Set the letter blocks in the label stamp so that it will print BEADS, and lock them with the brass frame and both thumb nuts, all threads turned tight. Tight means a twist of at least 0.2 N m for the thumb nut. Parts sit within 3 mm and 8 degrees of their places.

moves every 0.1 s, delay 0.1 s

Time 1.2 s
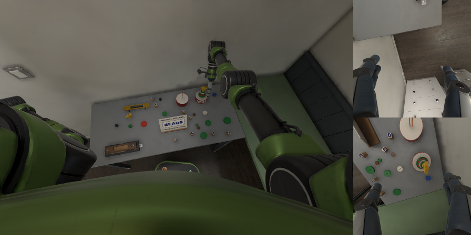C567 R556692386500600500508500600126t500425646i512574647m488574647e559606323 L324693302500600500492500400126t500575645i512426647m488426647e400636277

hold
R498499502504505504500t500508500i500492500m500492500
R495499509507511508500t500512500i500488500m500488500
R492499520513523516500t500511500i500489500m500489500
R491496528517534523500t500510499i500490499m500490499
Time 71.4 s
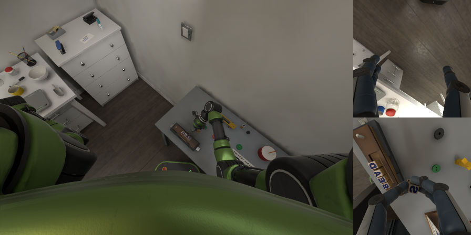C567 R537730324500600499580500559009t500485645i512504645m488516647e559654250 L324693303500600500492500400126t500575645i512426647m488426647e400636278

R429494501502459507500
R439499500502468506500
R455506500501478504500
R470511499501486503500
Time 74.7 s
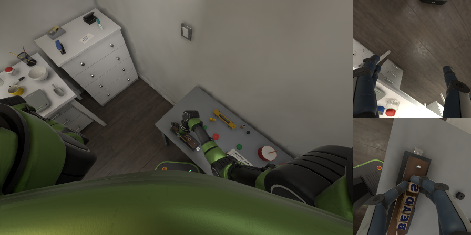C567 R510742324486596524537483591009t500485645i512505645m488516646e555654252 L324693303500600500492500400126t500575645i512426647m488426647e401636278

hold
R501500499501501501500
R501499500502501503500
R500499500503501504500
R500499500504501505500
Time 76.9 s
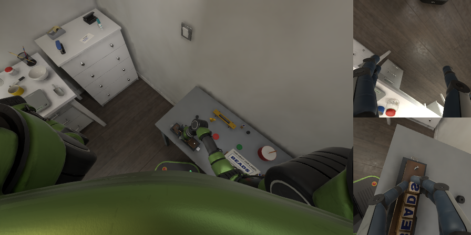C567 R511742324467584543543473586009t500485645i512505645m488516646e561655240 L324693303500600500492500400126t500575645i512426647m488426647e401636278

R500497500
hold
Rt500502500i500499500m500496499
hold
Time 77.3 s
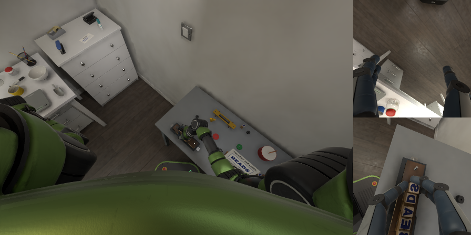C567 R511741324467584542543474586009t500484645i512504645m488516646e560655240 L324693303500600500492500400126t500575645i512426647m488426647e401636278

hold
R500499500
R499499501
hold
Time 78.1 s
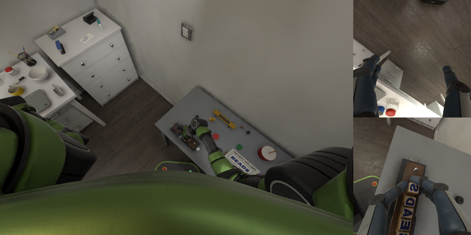C567 R510741325467584542543474586009t500484646i512504645m488516646e560655241 L324693303500600500492500400126t500575645i512426647m488426647e400636278

R501501500499500501500
R501501501
R500501501
hold
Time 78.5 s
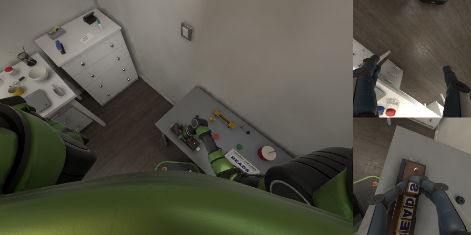C567 R510741325466585541543475587009t500484646i512504645m488515646e560655241 L324693303500600500492500400126t500575645i512426647m488426647e400636278

R500502500500500501500
R501502499501500502500
R502503499502500503500
R502503498504500504500
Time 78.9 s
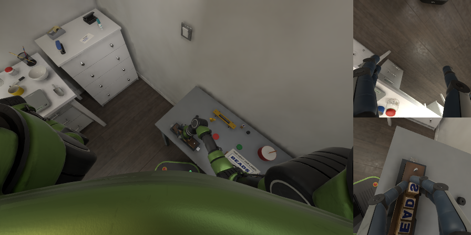C567 R510742325465584542544475587009t500484646i512504645m488516646e560655242 L324693303500600500492500400126t500575645i512426647m488426647e400636278

R503504497505500504500t500504499i500498499
R501499499499500499500i500497499m500495499
Rt500504499
R500499501
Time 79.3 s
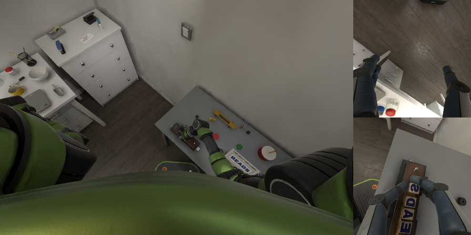C567 R510742325463582543544474586008t500485645i512504645m488516646e560655241 L324693303500600500492500400126t500575645i512426647m488426647e401636278

Ri500499499
hold
hold
R500499499
R500498500501500501500t500503499i500500501m500496499
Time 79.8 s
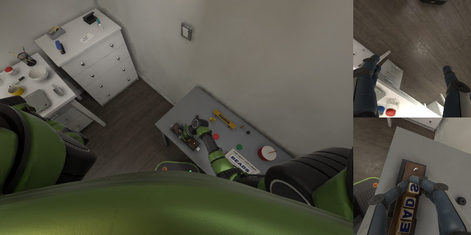C567 R510742325465584542544475586008t500485645i512503645m488516647e560655241 L324693303500600500492500400126t500575645i512426647m488426647e400636278

R500498500502500502500
R500499500503500503500
R500499500503500503500i500499499
hold
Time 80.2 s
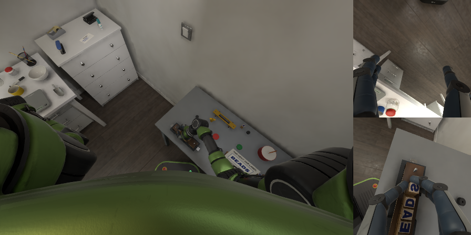C567 R510741325464583543544474586009t500484645i512504646m488516647e560655241 L324693303500600500492500400126t500575645i512426647m488426647e400636278

hold
hold
hold
hold
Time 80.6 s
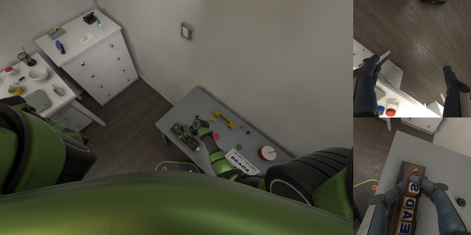C567 R510741325462581544545474586008t500484645i512504645m488516647e560655240 L324693303500600500492500400126t500575645i512426647m488426647e400636278

R500501499501500501500
hold
R501502499502500502500
R501502499
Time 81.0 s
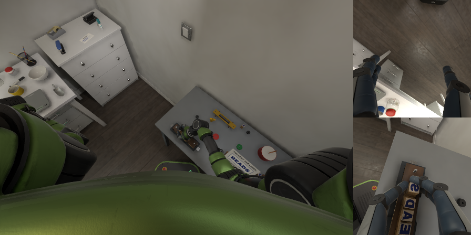C567 R510741325462581545545474585008t500484645i512504645m488516647e560655240 L324693303500600500492500400126t500575645i512426647m488426647e400635278

R502503498502500502500
R502502498503500503500
R502503498503500503500
R502503498503500503500i500499499m500495498
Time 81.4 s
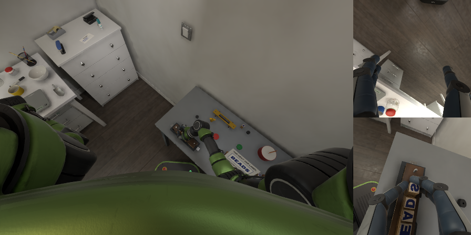C567 R510742325460579547545473585008t500485645i512504645m488516647e561655239 L324693303500600500492500400126t500575645i512426647m488426647e400636278

R501500499500500500500t500504499i500498499m500494498
R500500500500500500500
hold
hold
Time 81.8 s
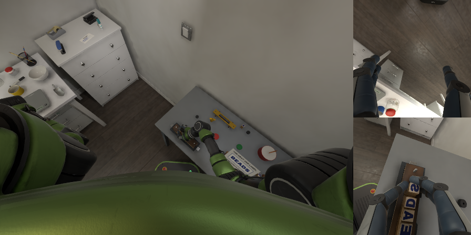C567 R510742325459577548546472584008t500485645i512503645m488516646e561655239 L324693303500600500492500400126t500575645i512426647m488426647e401636278

hold
hold
hold
R500501499501500501500
R501501499
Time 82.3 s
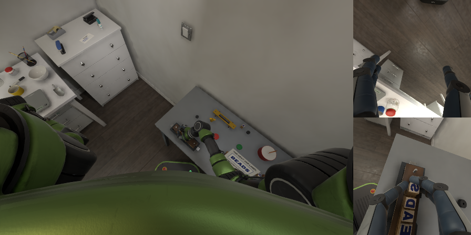C567 R510742325459577548546472584008t500485645i512503645m488516646e561655239 L324693303500600500492500400126t500575645i512426647m488426647e400635278

R501502499
R501502498
R501503498
hold
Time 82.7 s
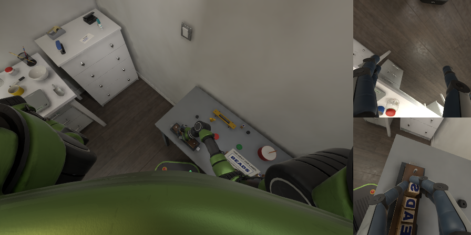C567 R510742325458577549546472584008t500485645i512503645m488516646e561655239 L324693303500600500492500400126t500575645i512426647m488426647e400636278

R502504498
R501500499
hold
hold
hold
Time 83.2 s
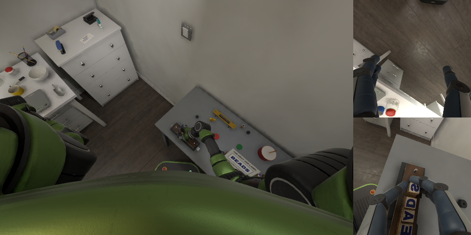C567 R510742325458577549546472584008t500485645i512503645m488516646e561655239 L324693303500600500492500400126t500575645i512426647m488426647e401635278

R500500499
hold
R501500499501500501500
R501499499503500503500
R502499498505500505500
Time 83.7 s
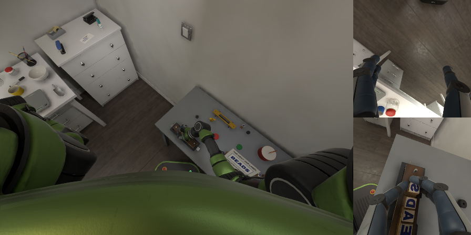C567 R510742325458577549546472584008t500485645i512503645m488516647e561655238 L324693303500600500492500400126t500575645i512426647m488426647e400636278

R502498498506500506500t500502499i500501500m500495498
R502498498506500506500m500495499
R502498498506500506500
R502499498m500496499
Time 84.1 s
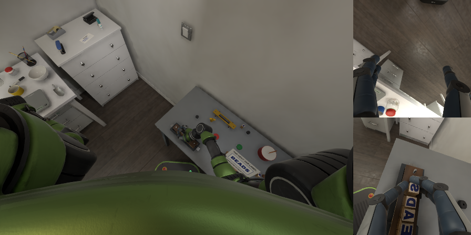C567 R510741325454571553548470583009t500484645i512504645m488516646e561655236 L324693303500600500492500400126t500575645i512426647m488426647e400636278

R502499498503500503500
hold
hold
hold
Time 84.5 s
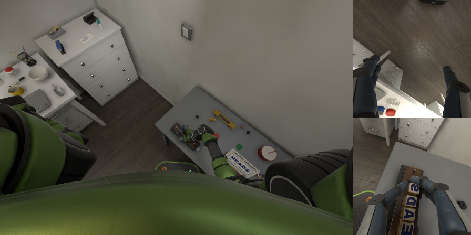C567 R511741325451567555549469581009t500484645i512504645m488516647e561654235 L324693303500600500492500400126t500575645i512426647m488426647e400635278

hold
R501500499
R501501499t500503499i500499500m500495498
R501502499501500501500
R501502499t500504499
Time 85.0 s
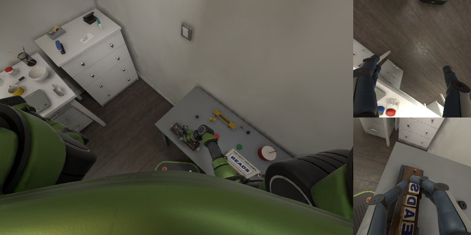C567 R511741324451567556549469581009t500484645i512504645m488516647e561654235 L324693303500600500492500400126t500575645i512426647m488426647e400635278

R501502499501500501500
R501502499
R501502499501500501500
R501503499t500503499
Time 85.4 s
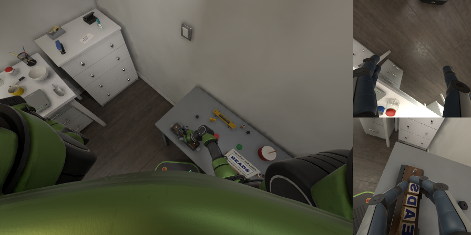C567 R511742324450566556549468581008t500485645i512504645m488516646e561654235 L324693303500600500492500400126t500575645i512426647m488426647e400635278

hold
R501499499t500503499m500494498
Rt500503499i500499500
hold
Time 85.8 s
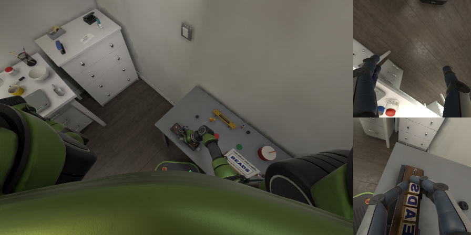C567 R511742325450565557549468581008t500485645i512504645m488516647e561655235 L324693303500600500492500400126t500575645i512426647m488426647e401636278

hold
hold
hold
Rt500503499m500496499
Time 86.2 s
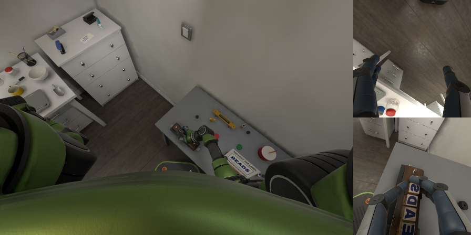C567 R511742324450566556549468581008t500485645i512504645m488516646e561654235 L324693303500600500492500400126t500575645i512426647m488426647e400635278

Rt500501500m500499500
R501500500t500499500i500501500m500501500
Rt500497500i500503500m500502500
Rt500496500i500504500m500503500
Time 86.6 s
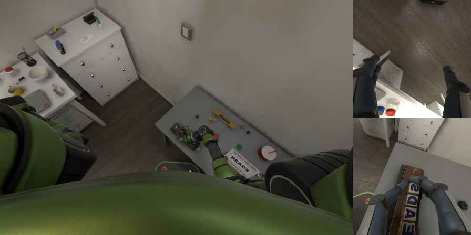C567 R511742324450566557549468581009t500484645i512504645m488517647e561654235 L324693303500600500492500400126t500575645i512426647m488426647e400636278

Rt500495500i500506500m500505500
Rt500491501i500515501m500506500
Rt500490501m500503500
Rt500489501i500511501
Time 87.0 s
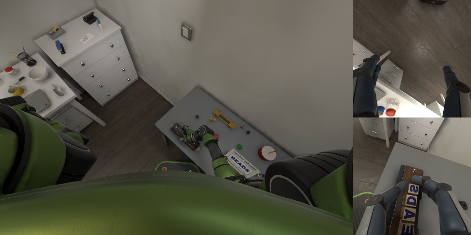C567 R511742325450565557549468581018t500482644i512511645m488522647e561655235 L324693303500600500492500400126t500575645i512426647m488426647e400636278

Rt500490501m500499500
Rt500491502
Rt500491502
Rt500491502
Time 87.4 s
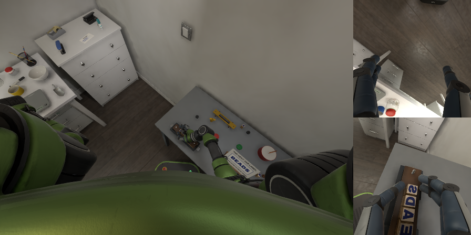C567 R511742325450565557550468581028t500477644i512521646m488522647e561654235 L324693303500600500492500400126t500575645i512426647m488426647e400635278

hold
Rt500491502
hold
Rt500491502
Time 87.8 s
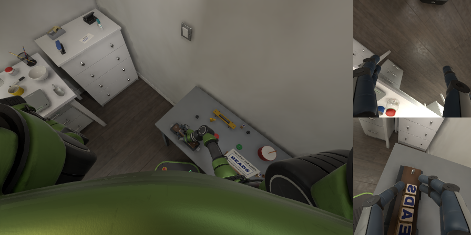C567 R511741325450565557550468581029t500476645i512522646m488522647e561654235 L324693303500600500492500400126t500575645i512426647m488426647e400635278

Rt500490502i500501500m500501500
R500502497
R500501497t500490502
R500500497t500490502
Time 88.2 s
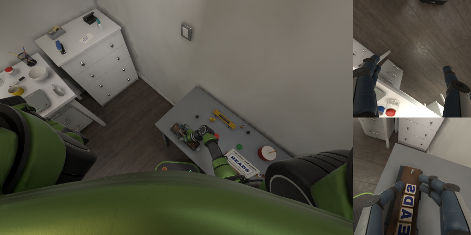C567 R511741325450565557550468581030t500475645i512522646m488523647e561655235 L324693303500600500492500400126t500575645i512426647m488426647e400635278

R501499497
R501498497
R501496498t500499500
R501492500t500508499
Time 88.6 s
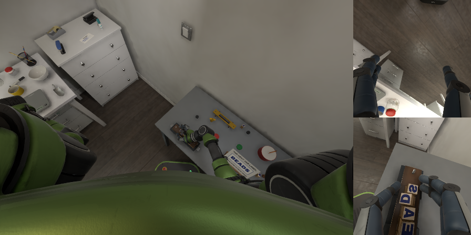C567 R511741324450566556549468581039t500467647i512522646m488523647e561654234 L324693303500600500492500400126t500575645i512426647m488426647e400635278

R501489500t500509499
R501486500t500507499
R501485499
R500487499
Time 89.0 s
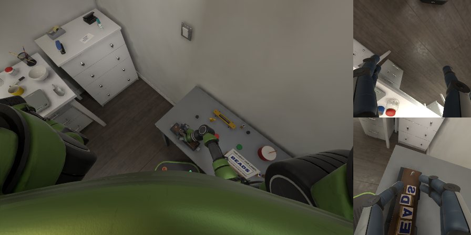C567 R511738325450566557549468581031t500474646i512522646m488523647e562654233 L324693303500600500492500400126t500575645i512426647m488426647e400636278

hold
hold
hold
R501499499
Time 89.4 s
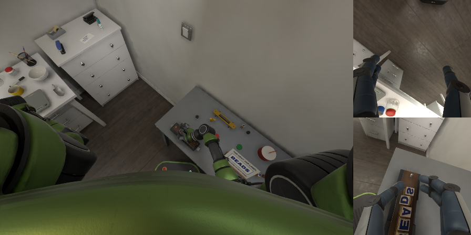C567 R511735325450566557549468581030t500476646i512522646m488523647e562654231 L324693303500600500492500400126t500575645i512426647m488426647e400636278

hold
Ri500501500m500501500
R501496499500499499500t500499500
R501491499501498499500i500501500
R501486499505491495500
R502483498511480489500
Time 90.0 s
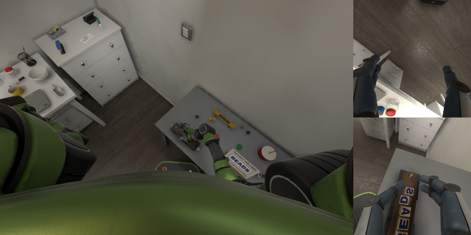C567 R511734324450566556548468581032t500475646i512523646m488524647e562654231 L324693303500600500492500400126t500575645i512426647m488426647e400635278

R502481498515469484500
R503482498518463481500
R502482498519459479500
R503483498519457478500
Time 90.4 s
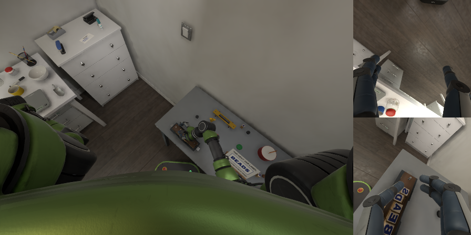C567 R511729324444566551519451585032t500475646i512524646m488524647e562654231 L324693303500600500492500400126t500575645i512426647m488426647e400635278

R503484498518456478500
R502485498516455478500
R502486497515455478500
R502486497514455478500
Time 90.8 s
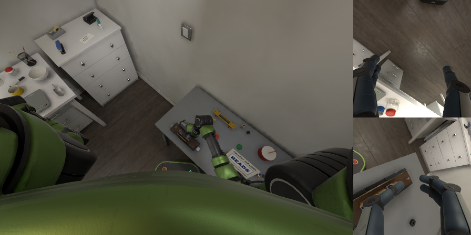C567 R511724323440571536467436569032t500475646i512524646m488524647e562654234 L324693303500600500492500400126t500575645i512426647m488426647e400635278

R503488495513455477500
R503491494513455476500
R503496493512455475500
R503502493511456474500
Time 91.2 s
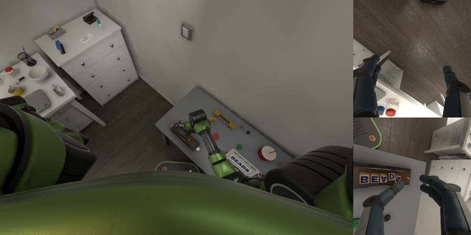C567 R512720322445582518425442531032t500475646i512524646m488524647e562655237 L324693303500600500492500400126t500575645i512426647m488426647e400636278

R502508493510457473500
R501511494510457472500
R500513495510458471500
R500514495509459469500
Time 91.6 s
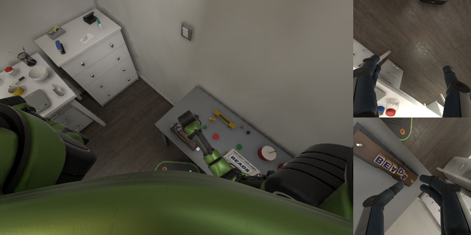C567 R513722319466594506407467484032t500475646i512524646m488524647e561655240 L324693303500600500492500400126t500575645i512426647m488426647e401636278

R499516496509461468500
R499518496509463468500
R499518496508471474500
R499517497506481483500
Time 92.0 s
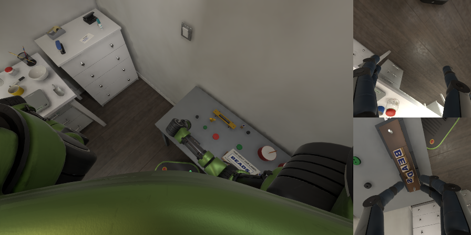C567 R513728318498600507418502442032t500475646i512524646m488524647e559655243 L324693303500600500492500400126t500575645i512426647m488426647e401636278

R500513498503490491500
R501508499502495496500
R501504499
hold
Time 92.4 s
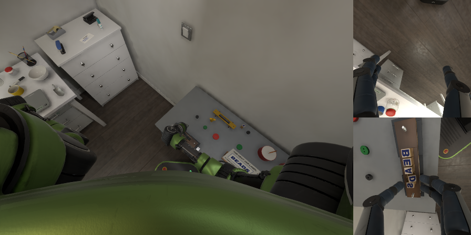C567 R513732318512599512431517430032t500475646i512524646m488524647e557655244 L324693303500600500492500400126t500575645i512426647m488426647e401636278

R501501499500500500500
hold
hold
Rt500501500m500499500
R501504500i500499500
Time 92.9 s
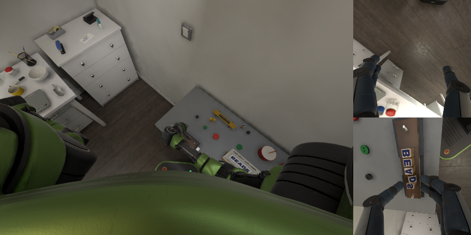C567 R513733318512598513432518429032t500475646i512524646m488524647e557655244 L324693303500600500492500400126t500575645i512426647m488426647e401636278

R502509501
R503513502500501500500
R504515502
R503514502
